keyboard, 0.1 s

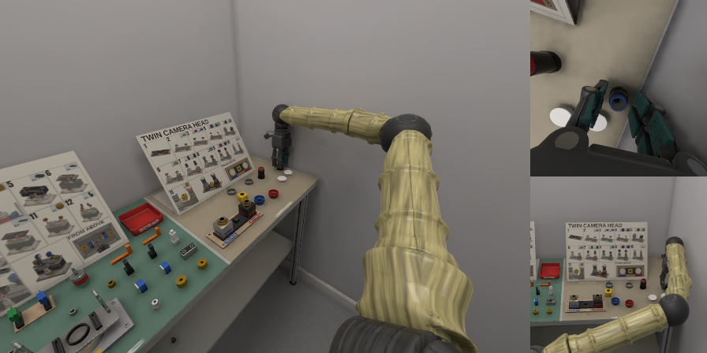R 74 453 897, 1 100 -1, 61 0 80, 46. Base. Head -41 31. Camera 492, 0 51 86, 100 0 0

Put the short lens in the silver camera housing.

> f2
